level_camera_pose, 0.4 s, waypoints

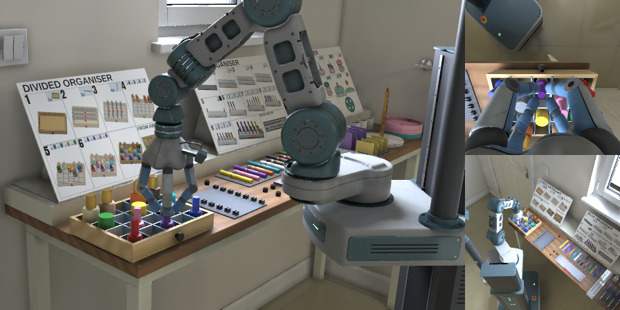R -121 500 1265, 0 100 0, -99 0 -11, 25, tips 0 -22 157, 21 0 157, 0 22 158, -22 0 157. Base. Camera 589, 1 29 96, 100 -5 0
R470625566500600500401500489025t500500500i500500500m500500500r500500500 B500500500

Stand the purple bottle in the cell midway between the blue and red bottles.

R468587568500600500401500489025
